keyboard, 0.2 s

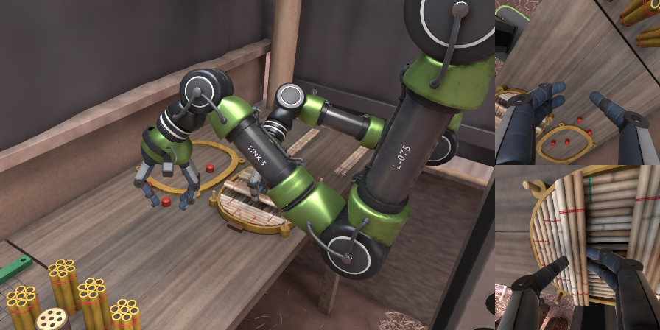R 64 629 883, -11 98 -19, 49 22 84, 24, tips 0 -21 145, 12 20 146, -12 20 147. L -122 507 681, 0 100 0, -100 0 -8, 36, tips 0 27 145, 12 -26 147, -12 -26 146. Base. Camera 675, 3 53 85, 100 -5 0

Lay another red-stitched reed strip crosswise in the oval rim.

R> f1 x15
